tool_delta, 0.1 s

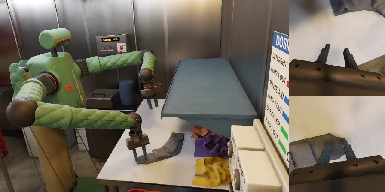R -73 727 1042, 11 98 -15, -94 6 -33, 36. L 15 583 1390, 16 97 -18, -75 0 -66, 40. Base. Camera 1646, -3 34 94, 100 8 0

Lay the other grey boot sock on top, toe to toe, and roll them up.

R500500503 L500500500500500500500 B500500500
